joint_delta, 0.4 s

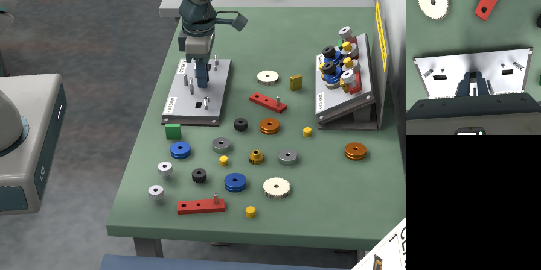R joints -33 36 -5 112 6 33 33, 472 230 32, -1 0 -100, -16 -99 0, 13. Torso joints 573. Base. Camera 502 -984 790, -3 80 -60, 100 -2 -7

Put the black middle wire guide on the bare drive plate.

R499502500500500498501524 B500500500
